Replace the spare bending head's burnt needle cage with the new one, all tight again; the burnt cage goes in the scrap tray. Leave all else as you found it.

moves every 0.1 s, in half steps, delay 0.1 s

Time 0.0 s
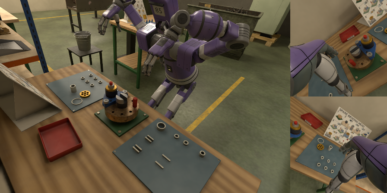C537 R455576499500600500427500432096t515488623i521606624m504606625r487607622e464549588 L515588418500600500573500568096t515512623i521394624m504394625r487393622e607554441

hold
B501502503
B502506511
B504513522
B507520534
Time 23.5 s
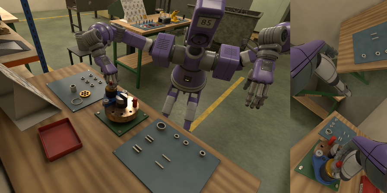C537 R465615420500600499572499430027t514525624i525567626m506568626r490542557e461579506 L603588376500600500534500594096t515512623i521394624m504394625r487393622e674554439

Rt501498500i500502500m500502500
Rt501496500i500504500m500504500
Rt500498500i500503500
Rt500499500i500503500r500499504
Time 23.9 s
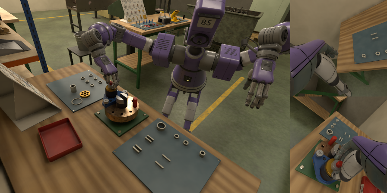C537 R465615420500600500572500431033t514522624i524571626m506571626r490542557e461579505 L603588376500600500534500594096t515512623i521394624m504394625r487393622e674554439

R500500498i500501500r500499505
Rr500499506
Rr500500505
Rt501500500i499499500
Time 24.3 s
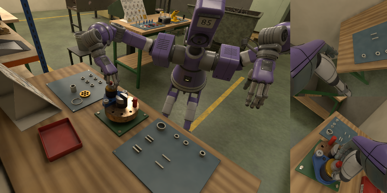C537 R465615420500600500572500431035t514522624i524572626m506572626r490540563e461579504 L603588376500600500534500594096t515512623i521394624m504394625r487393622e674554439

Rr500500502
hold
R500500500500530500500r500500501
R500500500500574500500e494520558
R500498502500602500500
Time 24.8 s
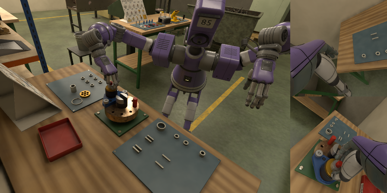C537 R465615420500600500567500425035t515522624i523571626m506572626r490540566e461579506 L603588376500600500534500594096t515512623i521394624m504394625r487393622e674554439

R502498500498608500500
R502498498498604502500
R502500498500602500500
R500500498500606500500
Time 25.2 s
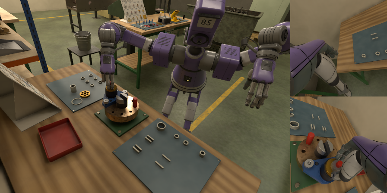C537 R465615420500600500498500400035t515522624i523571626m506572626r490540566e461581517 L603588376500600500534500594096t515512623i521394624m504394625r487393622e674554439

R500500500500610500500
R500498500500614502500
R500500498500616502500
R502502498500616500500
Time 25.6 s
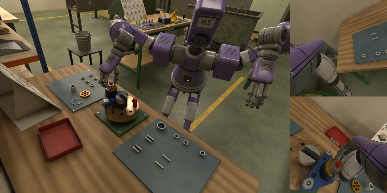C537 R465615420500600500428500431035t515522624i523571626m506572626r490540566e466567511 L603588376500600500534500594096t515512623i521394624m504394625r487393622e674554439

R500500500500618500500
R500500500502616500500t500503500i500495500m500495500e551462396
R502500498502616500500t500504500i500494500m500494500e538490396
R502502498502598500500t500504500i500493500m500494500e522512414
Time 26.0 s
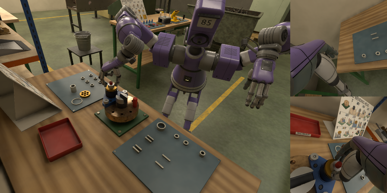C537 R465614420500600500400500508033t515522624i523570626m506571626r490540566e477554492 L603588376500600500534500594096t515512623i521394624m504394625r487393622e674554439

R502502500502552500500t500499500i500493500m500494500
R502502500500512498500t500502500i500497499m500498499
Rt501511498i499495498m500495498r500500498
R502502500500484500500t502519495i499492497m500493496r500500497
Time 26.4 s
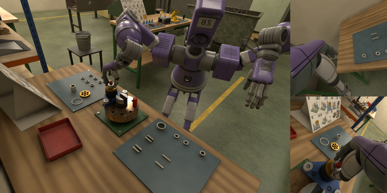C537 R465615420500600500413500549028t515523625i524565626m506566626r490540566e480555481 L603588376500600500534500594096t515512623i521394624m504394625r487393622e674554439

R502502500502444500500t502521494i498490497m500491496
R500500500500408500500t502521494i498488497m500490496r500500497
R500500502500394498500t501520494r500500497
R500500500500390500500
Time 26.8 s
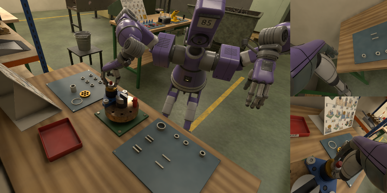C537 R465615420500600500401500514024t516526624i524565626m506566625r490540563e476556490 L603588376500600500534500594096t515512623i521394624m504394625r487393622e674554439

R500500500500390500500r500500497
R500500500500390498500
R500500502500388498500
R500500502500388500500r500501498
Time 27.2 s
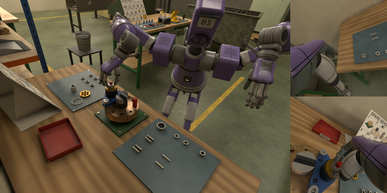C537 R465615420500600501421500439024t516526624i524565626m507566625r490541559e466568508 L603588376500600500534500594096t515512623i521394624m504394625r487393622e674554439

R500500500498392500500
R500500500500396498500
R500500502500396498500r500501499
R500500502500396500500e494512473
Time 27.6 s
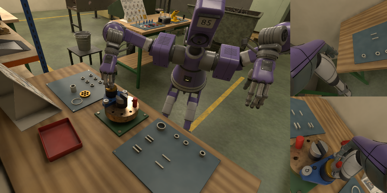C537 R465615420500600500489500401024t516526624i524565626m507566625r490541557e461581517 L603588376500600500534500594096t515512623i521394624m504394625r487393622e674554439

R498500502500394500500
R500500500500396500500t500515496i499491497m499492497r500501499
R500500500500426500500t500505499i500497499m500497499r499500500
R500500500500470500500t500499500i500501500m500501500r500499500
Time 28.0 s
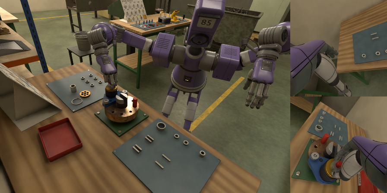C537 R465615420500600500559500419024t516526624i524565626m506566625r490543556e461581509 L603588376500600500534500594096t515512623i521394624m504394625r487393622e674554439

R500500500502534500500t500499500r500499501
R500500502502584500500t499499500i499502500m500502500
R500500502500606500500t500498500i499502500m500502500
R500500500500608500500t500497500i499504500m500504500
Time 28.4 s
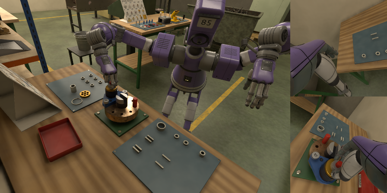C537 R465615420500600500547500412029t516524624i524568626m506568625r490542557e461581511 L603588376500600500534500594096t515512623i521394624m504394625r487393622e674554439

R500500498500604500500t500498500m500504500e503496521
R502500498500604500500i500503500m500502500r500500501
R502500500500608500500i501502499r500499504
R500498500500614500500t499500500r500499505
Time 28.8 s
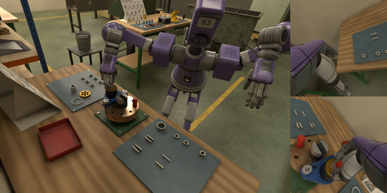C537 R465615420500600501473501404035t516522624i523572626m506572626r490542557e461580516 L603588376500600500534500594096t515512623i521394624m504394625r487393622e674554439

R500500500500616502500i500500499r500499506
R500500498500616502500r500499505
R500500500502618502500
R500500500502616500500i500501500m500499500r500500502e552444398
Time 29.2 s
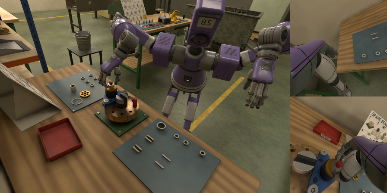C537 R465614420500600499411500455035t515522624i523572625m506572626r490540564e468563505 L603588376500600500534500594096t515512623i521394624m504394625r487393622e674554439

R500502500502616500500t500505500i500496500m500495500
R500502498502612500500m500495500
R502500498502580500500m500494500
R502500500502530500500t500499500i500496501m500494500
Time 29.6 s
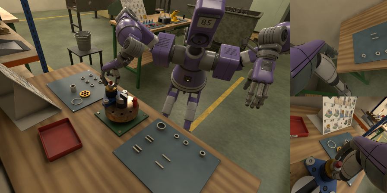C537 R465614420500600500407500536030t515524624i523569625m506568626r490540566e479555485 L603588376500600500534500594096t515512623i521394624m504394625r487393622e674553439

R502500502500502500500m500499499
Ri500495500
R502500500500470500500t500502500i500498499m500497499
R500500498500428498500t501510498i500495498m500493498r500500499
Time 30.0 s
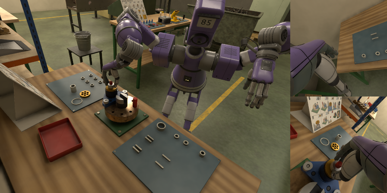C537 R465614420499600500412500548029t515523625i524566626m507567625r490540566e480554482 L603588376500600500534500594096t515512623i521394624m504394625r487393622e674554439

R500500500500400498500t502516496i499492497m499490497r500500497
R502500500500390500500t502521494i499489497m499488496
R502500500500392500500r500500497
R502500500500390500500r500500497
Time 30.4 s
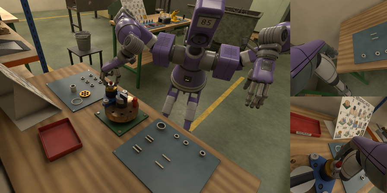C537 R465615420500600500401500486024t516526624i524565625m506565625r490540563e473558497 L603588376500600500534500594096t515512623i521394624m504394625r487393622e674554439

R502500500498390500500t500519495e450588582
R500500500498390498500i498489497r500500497
R500500500500390498500
R502500500500394500500r500501497
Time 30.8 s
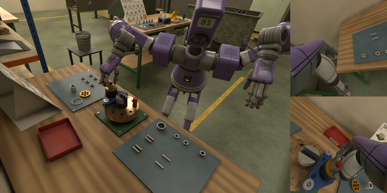C537 R465614420500600500441500419024t516526624i524565625m506565626r490540560e463574514 L603588376500600500534500594096t515512623i521394624m504394625r487393622e674554439

R500500502500396500500
R500500502500394498500
R500500502500392498500r500501498
R500500502500392498500
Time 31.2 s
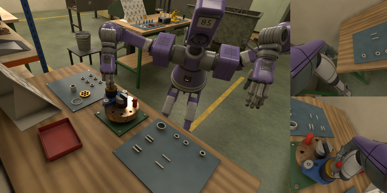C537 R465614420499600500515500401024t515526624i524565625m506565626r490541557e461581516 L603588376500600500534500594096t515512623i521394624m504394625r487393622e674554439

R500500500500408500500t500510498i499494499m500494498r500501500
R500500500500442500500t500501500i500499500m500499500r500499501
R500500500500474500500t500499500i500501500m500501500
Rt500499500i500502500m500502500
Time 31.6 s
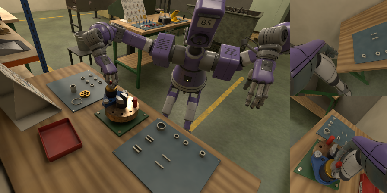C537 R465614420500600499570500428025t516525625i524566626m506565626r490542557e461579505 L603588376500600500534500594096t515512623i521394624m504394625r487393622e674554439

Rt499498500i500502500m500502500
Rt499498500i500502500m500503500
Rt499496500i500504500m500505500r500500503
Rt500498500r500499506
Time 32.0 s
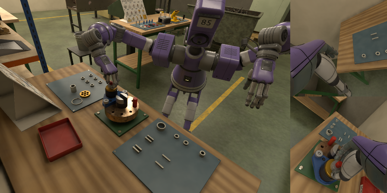C537 R465614420500600499572499431030t515523625i524568626m506568626r490541557e461579505 L603588376500600500534500594096t515512623i521394624m504394625r487393622e674554439

hold
R500500500500522500500t500501500r500500505
R500500502502566500500r500500503
R500500502500596500500
